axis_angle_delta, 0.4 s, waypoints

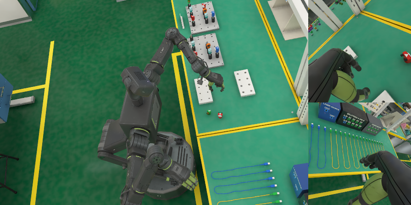R 318 -402 332, 0 0 -100, 94 -34 0, 96, tips 15 -12 123, 21 106 124, 4 106 125, -13 107 122, -28 104 102. L 431 241 110, 0 -9 -100, -100 1 0, 26, tips 15 -18 124, 15 -75 125, 6 -43 74, -10 -40 66, -21 -39 59. Camera 519 -871 1750, -24 51 -83, 97 15 -19

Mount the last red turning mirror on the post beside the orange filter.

right position: 0.1 -0.1 -0.1
left position: 2.5 -12.5 -3.2; rotation: 0.72 -0.06 -0.69 7.2; gripper: 2.7; thumb: 0.0 0.1 0.0; index: 0.0 0.0 0.0; middle: 0.0 0.0 0.0; ring: 0.0 0.0 -0.1; little: 0.0 0.0 0.0
